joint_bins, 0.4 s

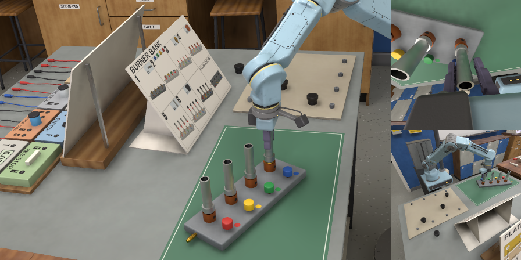R joints -20 50 42 78 -56 76 46, 502 410 113, 0 0 -100, -2 -100 0, 31. Torso joints 517. Base. Camera 257 1522 860, 31 -80 -52, -95 -30 -11

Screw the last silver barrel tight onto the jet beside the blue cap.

134 131 141 132 116 131 76 108 129 128 128 128
